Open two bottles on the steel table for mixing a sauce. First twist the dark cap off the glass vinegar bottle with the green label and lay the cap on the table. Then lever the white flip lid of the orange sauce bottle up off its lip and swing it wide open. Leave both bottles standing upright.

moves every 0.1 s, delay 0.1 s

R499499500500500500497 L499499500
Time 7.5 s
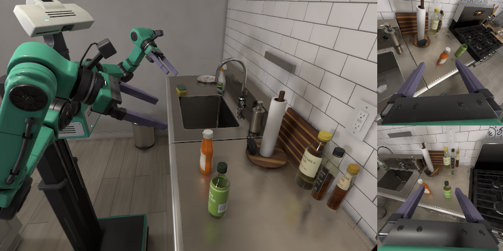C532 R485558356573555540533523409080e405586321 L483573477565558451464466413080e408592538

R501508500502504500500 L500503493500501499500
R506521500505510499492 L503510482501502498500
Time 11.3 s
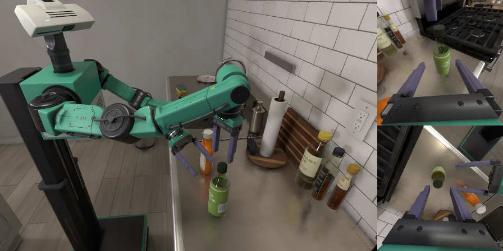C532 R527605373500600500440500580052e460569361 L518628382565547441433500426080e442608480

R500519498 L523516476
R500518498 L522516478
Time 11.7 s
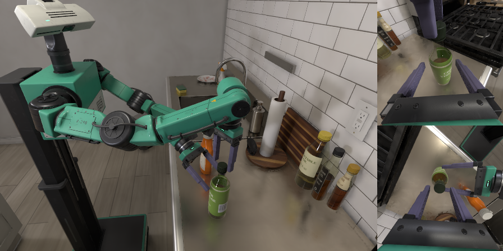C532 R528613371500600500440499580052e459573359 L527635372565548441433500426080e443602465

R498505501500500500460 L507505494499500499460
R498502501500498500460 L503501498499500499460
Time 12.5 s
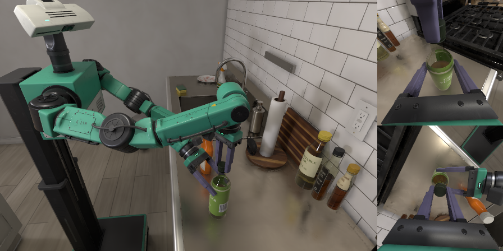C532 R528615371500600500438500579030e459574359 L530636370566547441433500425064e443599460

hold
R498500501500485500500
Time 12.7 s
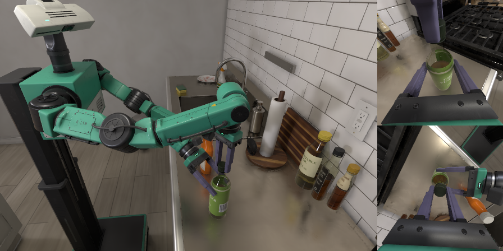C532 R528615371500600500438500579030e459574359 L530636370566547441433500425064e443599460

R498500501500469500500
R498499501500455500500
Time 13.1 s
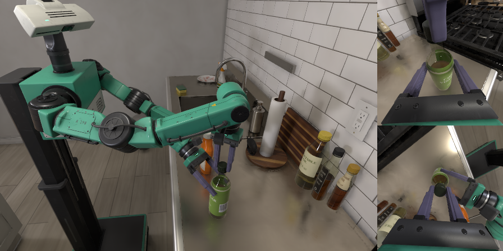C532 R528614371500600500405500531030e459573359 L530636370566547441433500426064e443599460

R498499502500444500500
R498499502500444500500
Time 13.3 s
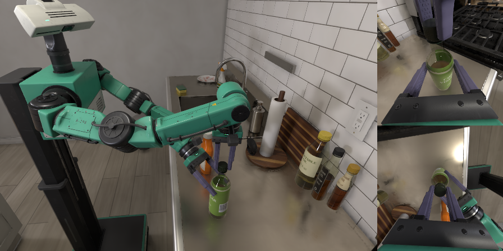C532 R528614371500600499400500490030e459573359 L530636370566547441433500426064e443599460

R497499502501444500500
R497499502501444500500
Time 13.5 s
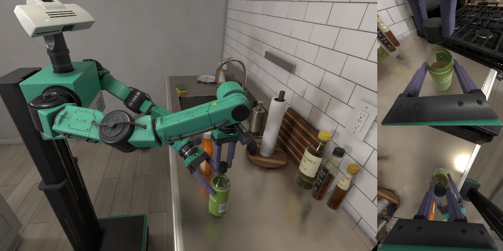C532 R528614371500600499413500451030e459573359 L530636370566547441433500426064e443599460

R497499502501444500500
R498499502501444500500
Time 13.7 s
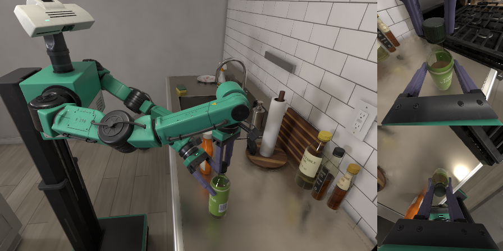C532 R528614371500600499439500420030e459572358 L530636370566547441433501426064e443599460

R498499502501444501500
R497499502501444501500
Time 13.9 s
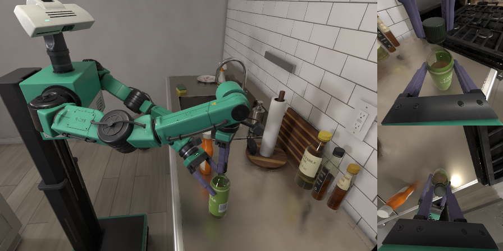C532 R529614371500600499476499403030e459572359 L530636370566547441433501426064e443599460

R497499502501444500500
R496499501501444501500
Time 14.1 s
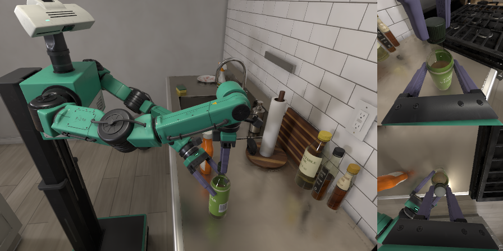C532 R529614371501600499517499401030e459572358 L530636370566547441433501426064e443599460

R497499501501444501500
R497499501501444501500
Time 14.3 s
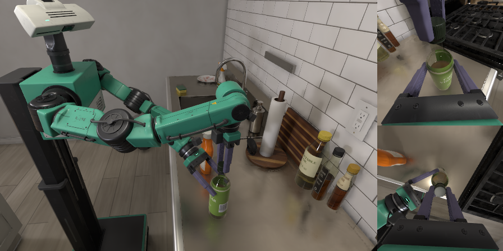C532 R529614371501600499555499417030e459571358 L530636370566547441433501426064e443599460

R497499501501444501500
R496499501500444501500
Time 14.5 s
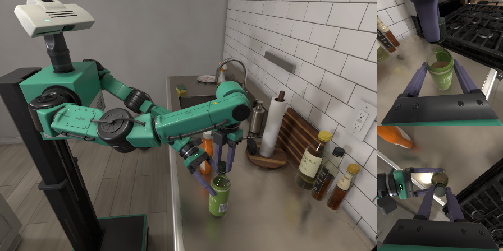C532 R529614371501600500578499437030e459571358 L530636370566547441433501426064e443599460

R496499501500444501500
R496499501500444501500
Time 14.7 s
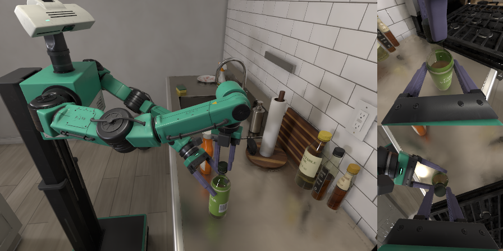C532 R529614371501600499596499474030e459571358 L530636370566547441433500426064e443599460

R497499500500444501500
R497499501500445501500
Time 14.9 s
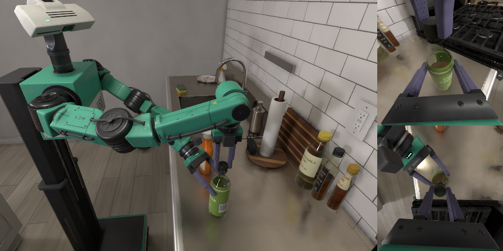C532 R528614371501600500597499525030e459570357 L530636370566547441433500426064e443599460

R497499501500445501500
R497499501500444501500
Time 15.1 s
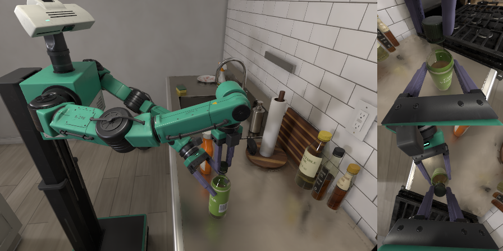C532 R528614371501600500585499553030e459570357 L530636370566547441433500426064e443599460

R497499501499448501500
R498497501499468500500
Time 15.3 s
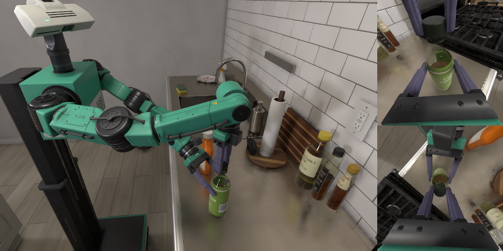C532 R528614371500600501557500582030e459570358 L530636370566547441433500426064e443599460

R498495501500488500500
R498493501
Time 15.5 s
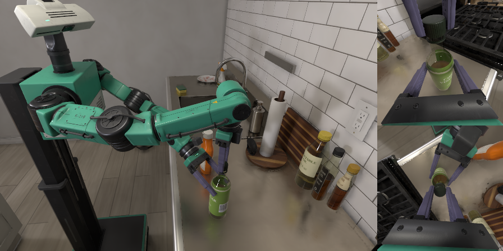C532 R528613371500600500540500592030e459569358 L530636370565547441433500426064e443599460

R498493501
hold
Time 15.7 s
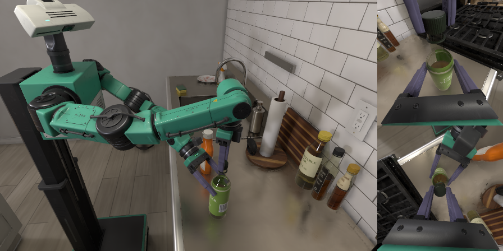C532 R528612371500600500540500592030e459568358 L530636370566547441433500426064e443599460

hold
hold
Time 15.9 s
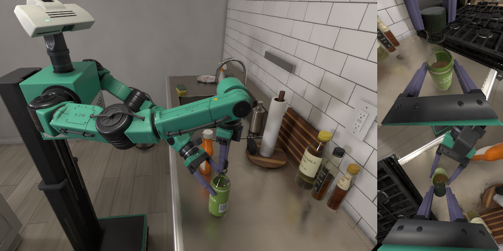C532 R528611371500600500540500592030e459568358 L530636370566547441433500426064e443599460

hold
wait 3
R497490493 L498499502500500500516
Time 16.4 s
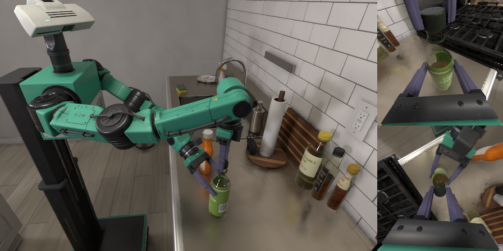C532 R528611371500600500540500592030e459568358 L530636370566547441433500426064e443599460

R495483482
R491489463
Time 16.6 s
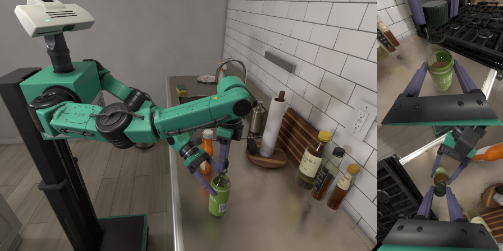C532 R528608368500600500540500592030e458566357 L530637370565547441433500426076e443599460

R489502449 L496497502
R489522449 L489491507
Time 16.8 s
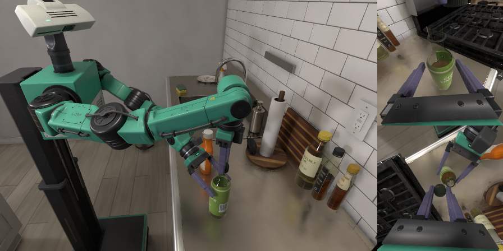C532 R526608357500600501540500592030e456567352 L530636370565547441433500426080e443599461

R491539459 L480485517e504512535
R494551477e492528487 L471478529e506509550
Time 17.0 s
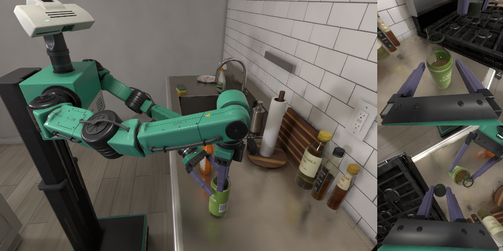C532 R524617347499600501540499592030e453570348 L526633373566547441433501426080e444602468

R496558492 L465473537500501500500e503506555
R497561499 L466470542500504501500
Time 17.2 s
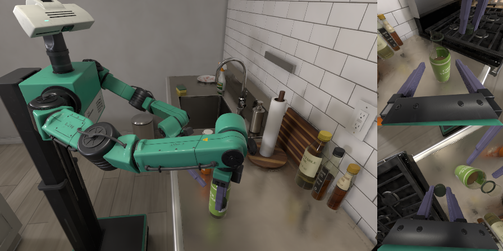C532 R524629344499600500540500592030e452577346 L519628381566547441433501426080e444604480

R498561500 L471468544500506502500
R498560499 L481466544501509502500
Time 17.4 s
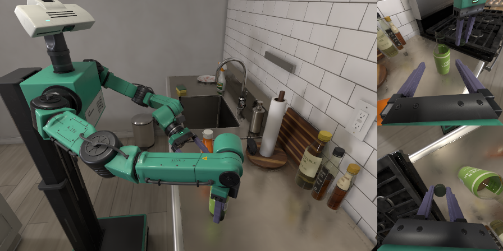C532 R524639345499600500540500592030e452580346 L514623388564547439431500428080e444604486

R499557499 L490467545502512502500
R499547500 L499468548503515502500
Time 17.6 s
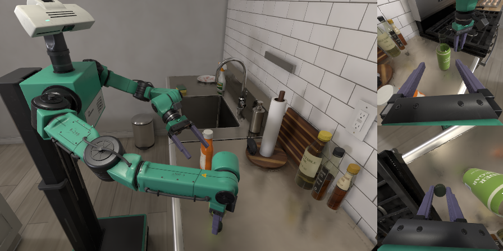C532 R523656344499600500540500592030e452587349 L510615399557549434425500434080e442600501

R499536501 L506470550502517501500
R499524502 L509478553502519501500
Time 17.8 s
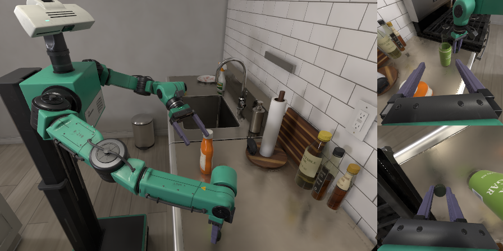C532 R523664344499600501540500592030e453589351 L512609410549551429417500444080e441597509

R499515502 L510489555502520502500
R499506501 L510502555502520501500
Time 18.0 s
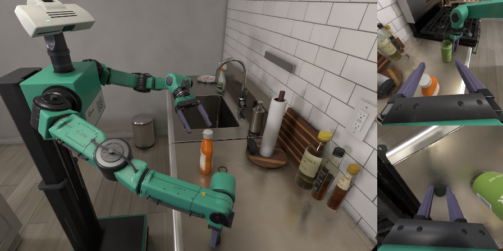C532 R524667344499600500540500592030e454590353 L513607419540553425412500453080e440596511

R498501500500500500519 L510515553502519501500
L510527550503518501500
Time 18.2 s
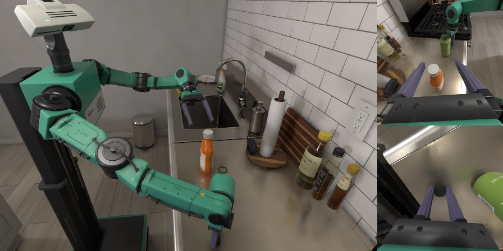C532 R524668344500600500540500592030e454590354 L515608430529555421406500466080e439596513

L510534545503517500500
L508537532502515500500
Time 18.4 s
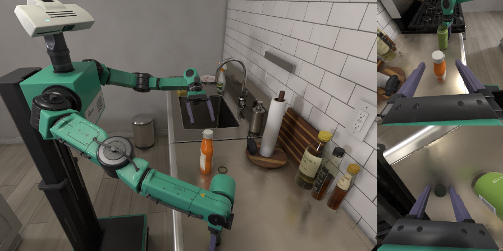C532 R524669344499600500540500592049e455590355 L518617443515557419402500481080e440596510

L506536519502512500500
L503528503502508500500
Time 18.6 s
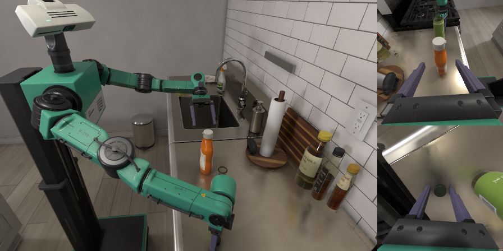C532 R524669344499600500540500592049e455590355 L520625447507557418400500491080e443595505

R497498501 L500520491
L499510491
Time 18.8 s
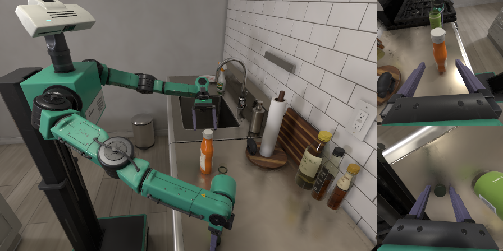C532 R524669344499600500540500592049e455590355 L521629446504558419400499494080e445595501

hold
hold
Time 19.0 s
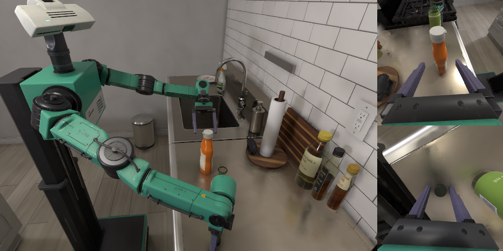C532 R524669344499600500540500592049e455590355 L521631444505558419400500494080e445595500

hold
hold
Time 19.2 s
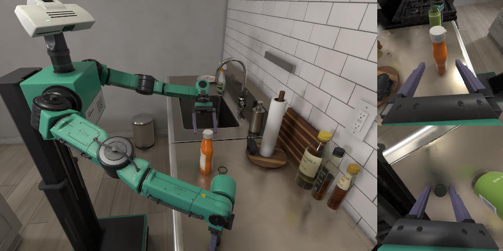C532 R524668344499600500540500592049e455590355 L521631445505559419400500494080e445595501

R497498501 L498499500
hold
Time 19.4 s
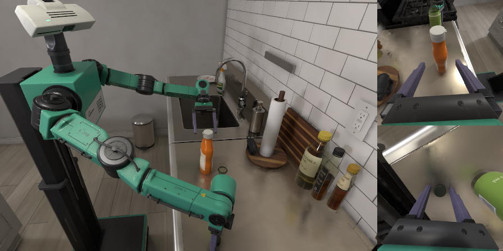C532 R524668344499600500540500592049e455590355 L521631445505559419400500494080e445595501

R496498501 L497499499
hold
